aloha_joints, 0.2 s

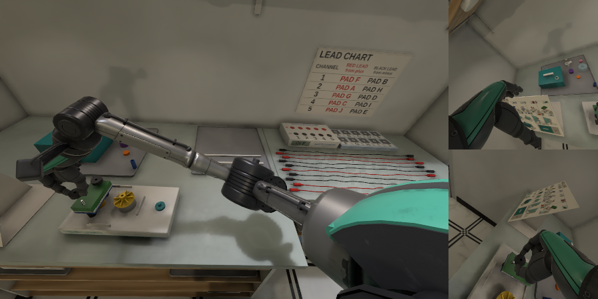R joints 65 6 -52 87 50 -80 1, 512 121 957, 0 -1 -100, 51 86 -1, 11, tips 15 28 124, 16 64 125, 6 44 63, -10 42 56, -22 41 51. L joints 99 37 -38 75 54 -108 19, 590 288 1250, 0 0 -100, -100 -1 0, 96, tips 15 12 123, 21 -106 124, 4 -106 125, -13 -107 122, -28 -104 102. Torso joints 244. Base. Head -31 33. Camera 132 -44 1307, 65 -43 -63, -50 -86 6
[1.736, 0.648, -0.668, 1.301, 0.950, -1.877, 0.339, 1.00, 0.015, 0.012, 0.123, 0.021, -0.106, 0.124, 0.004, -0.106, 0.125, -0.013, -0.107, 0.122, -0.028, -0.104, 0.102, 1.130, 0.096, -0.905, 1.519, 0.875, -1.404, 0.022, 0.12, 0.015, 0.028, 0.124, 0.016, 0.064, 0.125, 0.006, 0.044, 0.063, -0.010, 0.042, 0.056, -0.022, 0.041, 0.051, 0.244, 0.000, 0.000, 0.000, -0.533, 0.579]

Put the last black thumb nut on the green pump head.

[1.735, 0.649, -0.667, 1.302, 0.950, -1.878, 0.339, 1.00, 0.015, 0.012, 0.123, 0.021, -0.106, 0.124, 0.004, -0.106, 0.125, -0.013, -0.107, 0.122, -0.028, -0.104, 0.102, 1.105, 0.105, -0.912, 1.521, 0.867, -1.375, 0.018, 0.00, 0.016, 0.039, 0.121, 0.017, 0.054, 0.122, 0.006, 0.045, 0.063, -0.010, 0.042, 0.056, -0.021, 0.041, 0.051, 0.244, 0.000, 0.000, 0.000, -0.533, 0.579]
